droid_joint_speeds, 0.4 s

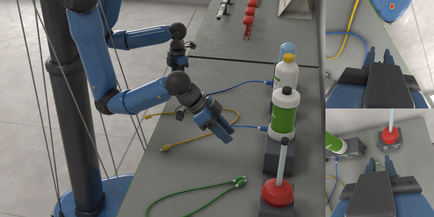R joints 20 5 121 13 -84 -16, 558 -337 1055, 68 -1 -73, -1 -100 0, 30. L joints 6 -25 128 2 -103 -141, 277 228 891, 0 -3 -100, -70 71 -2, 28. Torso joints 759. Base. Camera 663 -1459 1909, -22 80 -56, 97 24 -3

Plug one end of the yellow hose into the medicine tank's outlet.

[0.00, 0.00, 0.00, 0.00, 0.00, 0.00, 0.68, -0.30, -0.42, 0.10, -0.10, 0.42, -0.40, 0.70, 0.000, 0.000, 0.000, 0.000]
